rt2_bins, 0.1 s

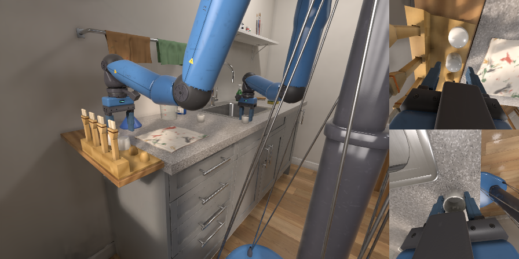R 369 -399 937, 0 0 -100, -100 -2 0, 48. L 517 283 990, 0 0 -100, 1 -100 0, 62. Base. Camera -110 573 1199, 64 -70 -31, -74 -68 1

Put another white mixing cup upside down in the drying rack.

0 128 129 130 129 127 128 134 127 126 129 125 127 129 86 128 128 128
